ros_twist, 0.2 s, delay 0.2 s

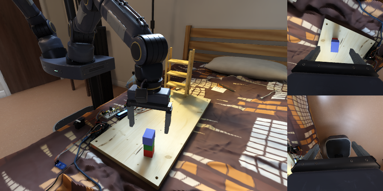R 445 23 304, 0 0 -100, 0 -100 0, 110. L 270 760 138, 0 0 -100, 29 -96 0, 99. Camera 578 958 425, -73 -51 -45, -57 82 -1

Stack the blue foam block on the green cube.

right_twist: {linear: {x: 0.000, y: 0.000, z: 0.000}, angular: {x: 0.00, y: 0.00, z: 0.00}}
right_gripper: {position: 0.110}
left_twist: {linear: {x: -0.059, y: -0.080, z: 0.165}, angular: {x: 0.00, y: 0.00, z: 0.00}}
left_gripper: {position: 0.110}
